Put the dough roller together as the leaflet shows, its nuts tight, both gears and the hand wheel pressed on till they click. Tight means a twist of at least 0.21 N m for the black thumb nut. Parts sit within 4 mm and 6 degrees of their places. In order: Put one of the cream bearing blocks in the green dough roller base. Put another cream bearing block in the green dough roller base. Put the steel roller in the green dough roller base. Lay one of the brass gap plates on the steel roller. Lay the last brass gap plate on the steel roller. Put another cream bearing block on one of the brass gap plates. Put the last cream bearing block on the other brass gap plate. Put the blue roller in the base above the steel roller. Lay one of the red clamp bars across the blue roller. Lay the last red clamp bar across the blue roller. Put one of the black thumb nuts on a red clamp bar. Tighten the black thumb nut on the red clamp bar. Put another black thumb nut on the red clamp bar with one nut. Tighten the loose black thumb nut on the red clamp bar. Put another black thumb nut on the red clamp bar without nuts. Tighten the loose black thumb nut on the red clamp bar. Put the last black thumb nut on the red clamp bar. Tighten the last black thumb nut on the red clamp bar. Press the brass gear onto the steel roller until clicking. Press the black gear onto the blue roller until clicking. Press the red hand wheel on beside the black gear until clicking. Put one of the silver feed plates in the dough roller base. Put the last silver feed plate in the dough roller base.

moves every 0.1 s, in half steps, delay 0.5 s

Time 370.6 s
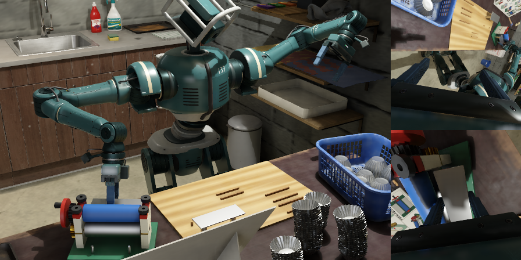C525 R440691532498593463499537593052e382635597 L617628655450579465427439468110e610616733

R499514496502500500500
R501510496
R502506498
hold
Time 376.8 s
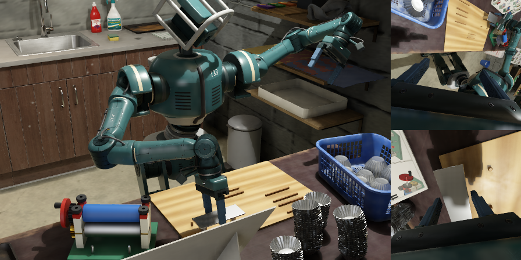C525 R515698525513596476452528583064e435656551 L611628648450579465427439468110e603616725

R500500500500500500460
R500500500500500500460
R500500500500500500490
R500500500500500500490
R500494500500500500490
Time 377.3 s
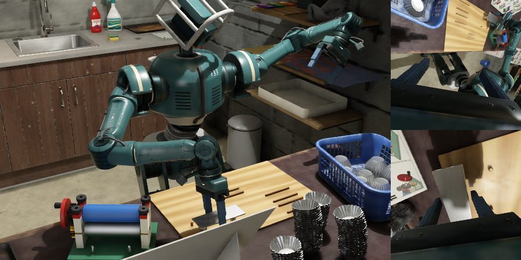C525 R515698525514596475452528583057e435656551 L611628648450579465427439468110e603616725

R500476500
R500456500
R500444500
R500444500
R502448500
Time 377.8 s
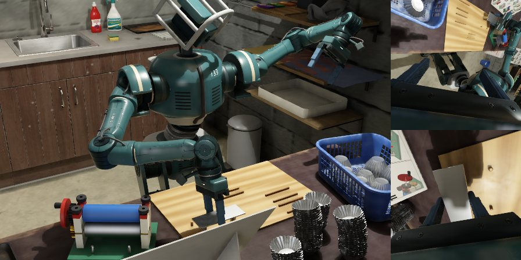C525 R515698525513596476452528583052e435655551 L611628648450579465427439468110e603616725

R500458500
R500478500
hold
hold
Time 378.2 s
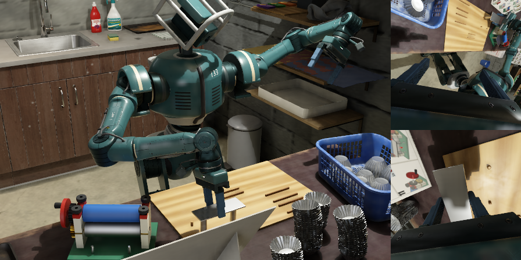C525 R515689525514596475452528583052e435651550 L611628648450579465427439468110e603616725

hold
R480474492502488502500
R456448482504474507500
R434438475507450513500
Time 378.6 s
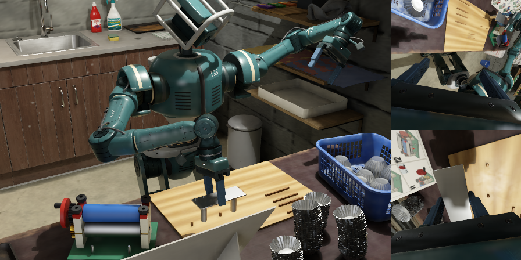C525 R515682525513596475452528583052e436649550 L611628648450579465427439468110e603616725

R423444471509428516500
R420452469509416514500
R423458471511412514500e462458506
R425466472510412510500e471456508
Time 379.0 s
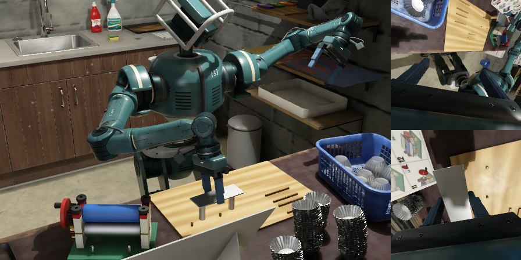C525 R510677523513597478444526579052e433646550 L611628648450579465428439468110e603616725

R427470474511414506500e473456507
R428480476513414504500e475458509
R429486473513412502500e482460510
R431492473512412498500e489470506
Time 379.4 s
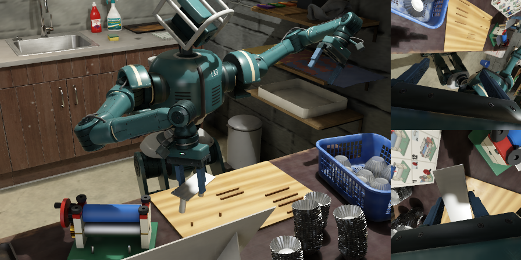C525 R496668518511599490411514542052e427641550 L611628648450579465427439468110e603616725

R432498475513414493500e495476503
R427508474516414489500e497478505
R425516472516414487500e504484501
R425522470515414485500e512492500
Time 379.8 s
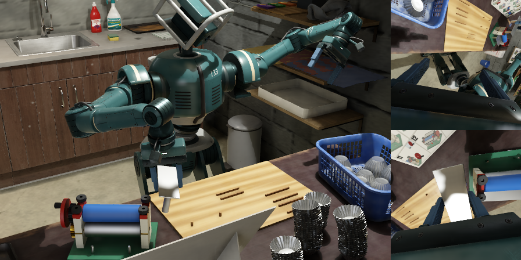C525 R480662512508600506402509481052e420631552 L611628648450579465427439468110e603616725

R423534471517416482500e527502491
R427554474516422478500
R438572478514434481500
R463578489510460488500
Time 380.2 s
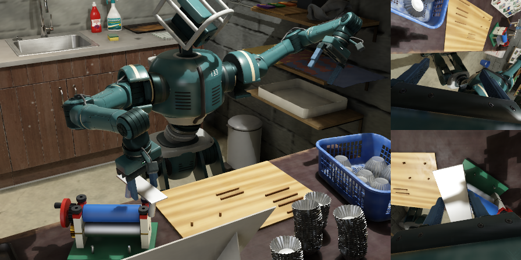C525 R463664506504597524440522423052e419625553 L611628648450579465427439468110e603617725

R488570502
R500558510
R500546512
R502528508
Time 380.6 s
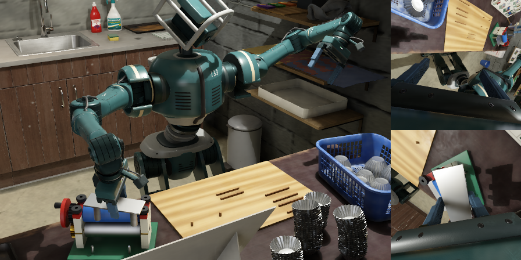C525 R447675500501593538493538408052e425628551 L611627648450579465427439468110e603617725

R501508504500498500500
hold
hold
R498502500
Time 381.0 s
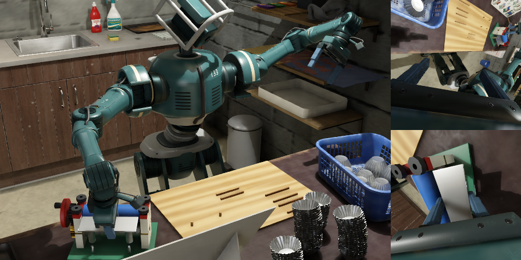C525 R446687501501592539500539408052e423633551 L611627648450579465427439468110e603617725

R496506501498500500500
R496508501
R498508500498500500500
R500510502496500501500
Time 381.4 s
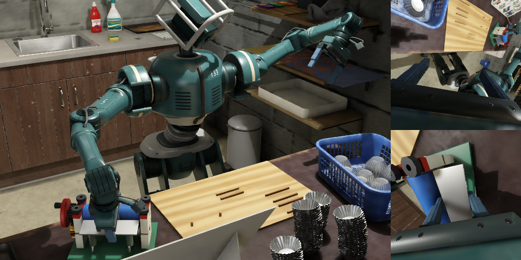C525 R446689502500592539500539408052e422635552 L611628648450579465427439468110e603617725

R500514502494500499500
R500514502
hold
hold
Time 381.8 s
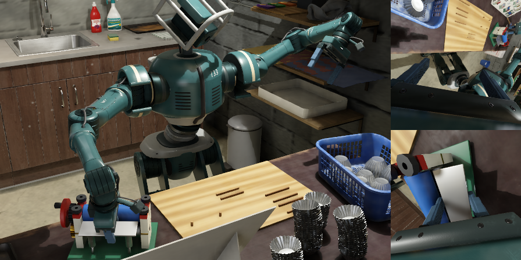C525 R445690502500592538500538408052e420635552 L611628648450579465427439468110e603617725

R500508498504500499500
R499504496506500501500
R500498498
R500492498502500500500
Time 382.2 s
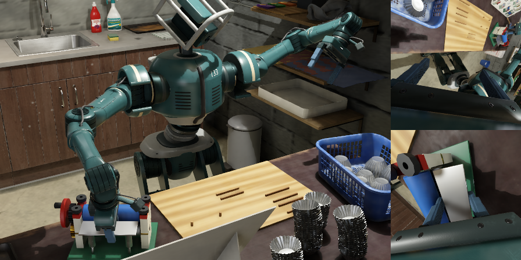C525 R445690503500594535500535406052e418635553 L611628648450579465428439468110e603617725

hold
hold
hold
hold
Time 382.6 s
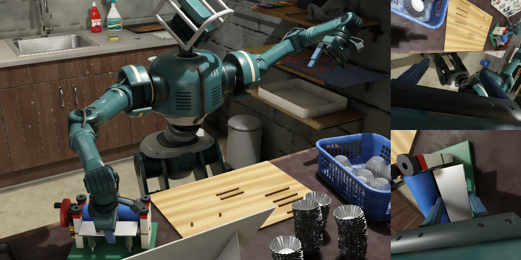C525 R445690502500592538500538408052e420635552 L611628648450579465427439468110e603617725

R500502500
R500504500
R500506502
R500508502498500500500
R500510502494500501500
R500512502494502501500
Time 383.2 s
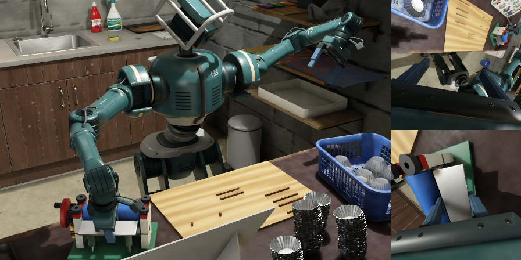C525 R445689502501592539500539408052e421635552 L611628648450579465427439467110e603617725

R500514502
hold
R500512500500500500500
hold
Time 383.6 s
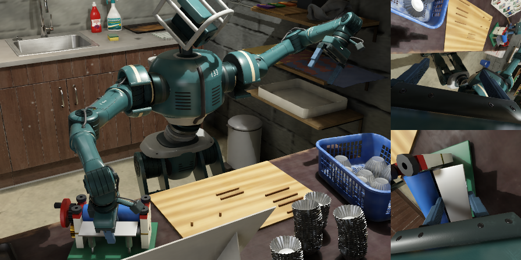C525 R445690502501593537501537407052e419635552 L611628648450579465427439468110e603617725

hold
R500506502498500500500
R501512504
R499516504496500501500
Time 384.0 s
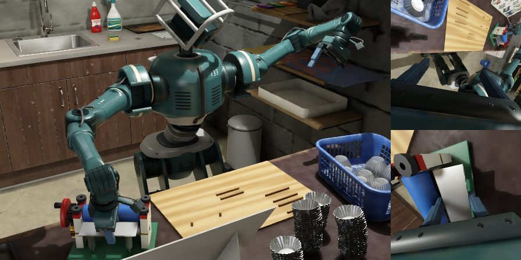C525 R445692502500594535500535406052e418636553 L611628648450579465427439467110e603617725

R501518504496500501500
R501516504498500500500
R500510502
R498504502500500500500
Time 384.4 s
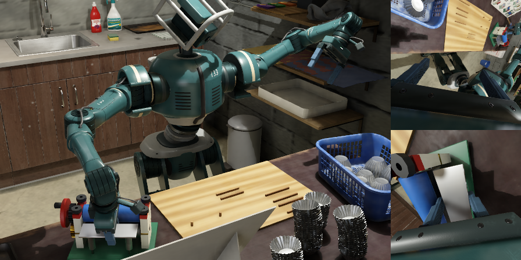C525 R445693503500594534500534406052e417636553 L611628648450579465427439467110e603617725

R500502502
hold
hold
R500502502502500500514
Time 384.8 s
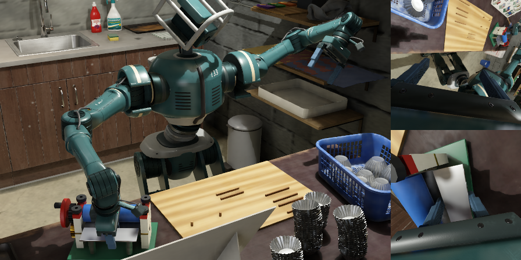C525 R445696503500595531500531405052e415637554 L611628648450579465427439467110e603617725

R500502502502500500504
hold
hold
R499488496
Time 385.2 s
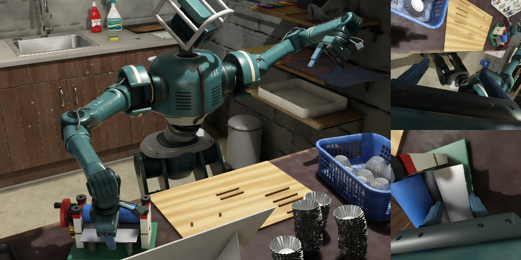C525 R445696503500595531500531405052e414637554 L611628648450579465427439468110e603617725

R500466490
R499446484
R501438484
R501426485494500501500
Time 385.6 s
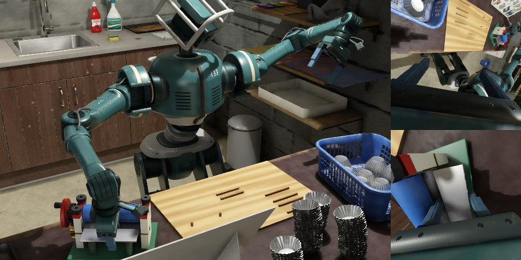C525 R445697503500595531500531405056e415637554 L611628648450579465427439468110e603617725

R500408490488498500500
R499402494484500501500
R498410498484500501500
R500440500488500500500
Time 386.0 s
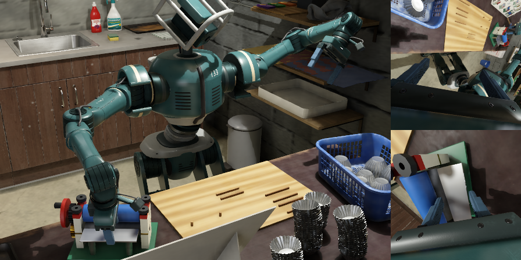C525 R445689501500595531500531405056e417635553 L611628648450579465427439468110e603617725

R500474500
hold
hold
hold
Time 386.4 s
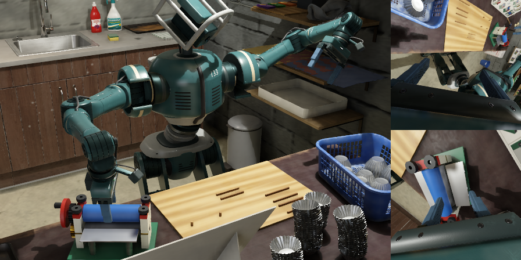C525 R445669499500597522500522403056e416627554 L611628648450579465427439468110e603617725

hold
hold
hold
hold
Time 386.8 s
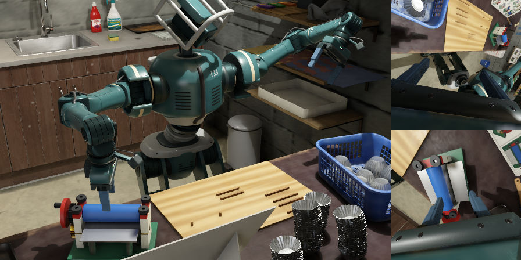C525 R445664499500598519500519402056e414624555 L611628648450579465427439468110e603617725

hold
hold
hold
hold
